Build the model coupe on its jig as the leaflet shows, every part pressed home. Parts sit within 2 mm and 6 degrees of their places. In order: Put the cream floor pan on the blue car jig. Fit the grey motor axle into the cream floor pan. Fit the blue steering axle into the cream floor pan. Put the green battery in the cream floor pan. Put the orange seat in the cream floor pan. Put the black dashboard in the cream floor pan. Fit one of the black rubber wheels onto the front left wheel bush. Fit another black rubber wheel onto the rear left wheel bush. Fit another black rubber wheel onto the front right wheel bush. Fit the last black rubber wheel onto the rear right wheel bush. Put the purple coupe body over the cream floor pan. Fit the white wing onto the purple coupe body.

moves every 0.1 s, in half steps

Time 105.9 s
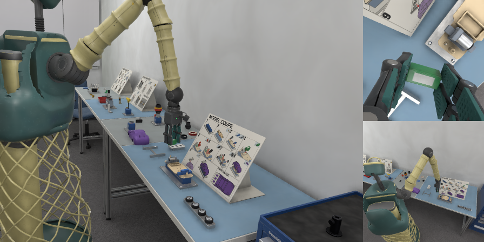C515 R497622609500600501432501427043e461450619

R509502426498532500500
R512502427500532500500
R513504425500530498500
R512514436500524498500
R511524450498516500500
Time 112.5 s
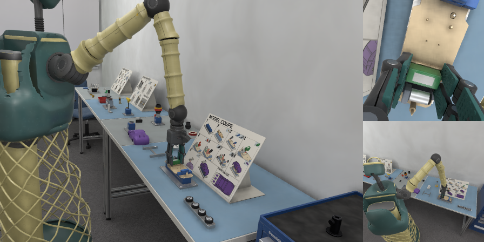C515 R502638582500600501410500456043e472466601

hold
R499506502
R500502502
R500500500
R500498500
R498496500
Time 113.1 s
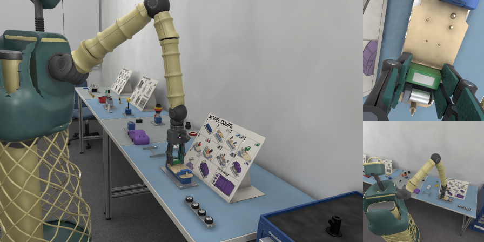C515 R503638583500600500410500456043e472465602

hold
hold
hold
R500500500500500500514
R500500500500500500509
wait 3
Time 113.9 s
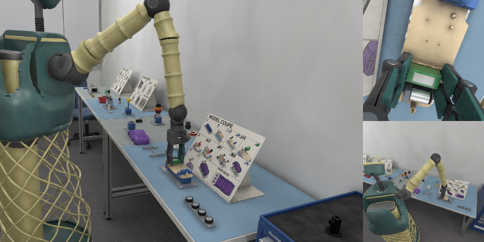C515 R503638583500600500410500456043e472465602

hold
hold
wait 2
R498496500
R500496498
R502498491
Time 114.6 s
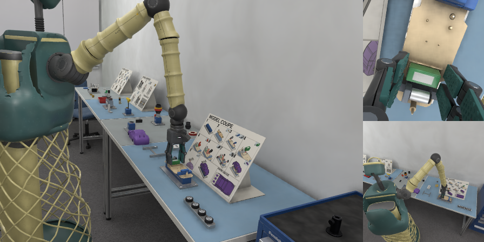C515 R503637582500600500410500456052e472465602

R505500486
R507502486
R506500490
hold
R498498500
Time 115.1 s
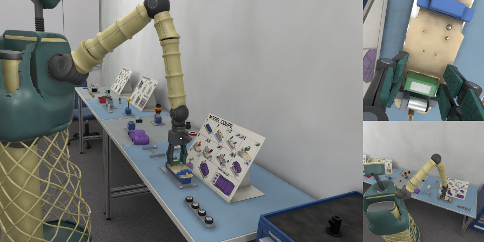C515 R504638579500600500410500456052e472466600

hold
hold
hold
hold
R500500500500500500481
hold
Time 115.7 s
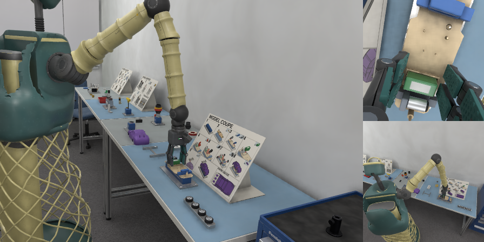C515 R504638579500600500410500456051e472466600

R498498500
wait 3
R498500500
R498506500
R500510500
R500512500
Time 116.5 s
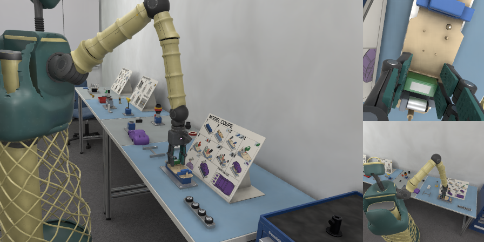C515 R504638579500600500410500456043e473466600

hold
hold
R498510500
hold
hold
R498512500
hold
hold
hold
R498510500
hold
hold
R500512500
hold
hold
hold
R498514500
R498516500
hold
hold
R500518500
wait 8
R498514500
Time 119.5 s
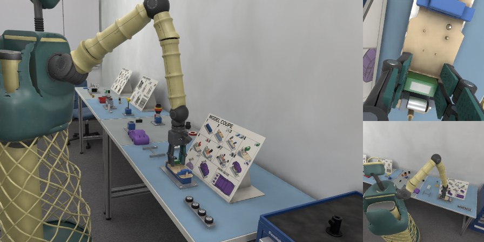C515 R504638579500600501410500455043e473466600

R499510502
R500504500
R500500500
R500498500
R498496500
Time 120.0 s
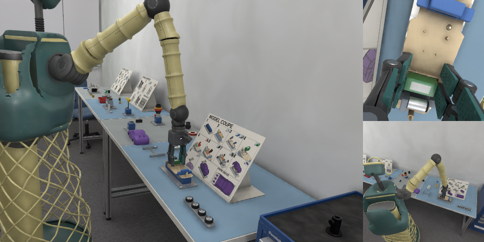C515 R504638579500600500410500456043e472466600

R498494500
R498492500
hold
hold
hold
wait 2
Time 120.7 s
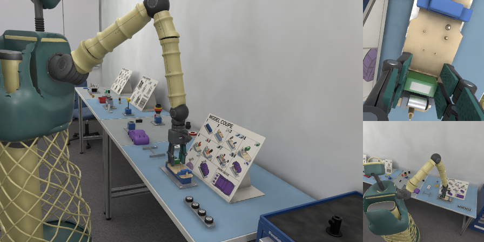C515 R504637579500600500410500456043e472465601

R499496502
R499494502
R498492500
R500494500
R500496500
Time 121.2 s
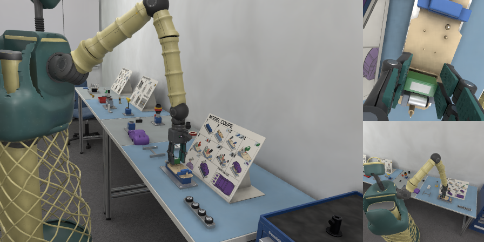C515 R504636579500600500410500456043e471464601

hold
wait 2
R498500500
R498502500
R498504500
R498504500
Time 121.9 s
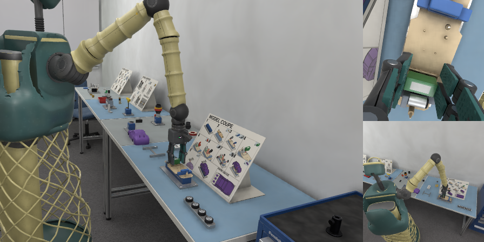C515 R504636579500600500410500456043e472464601

R498504500
R498504500
hold
R498502500
R498504500
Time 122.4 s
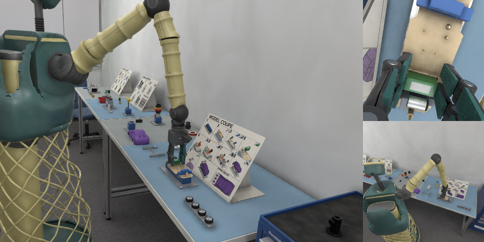C515 R504638579500600500410500456043e472465601

R498504500
R498504500
hold
R499506502
R500508502
R500510502
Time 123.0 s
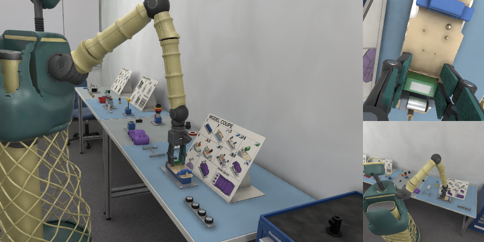C515 R504638579500600500410500456043e473466600

R500512500
R500514500
R500516500
R500500500500500500500
hold
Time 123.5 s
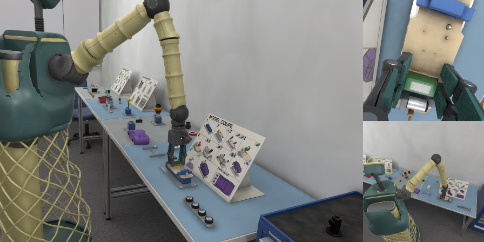C515 R504638579500600501410500456043e473466600

hold
hold
hold
hold
R498502500500500500515
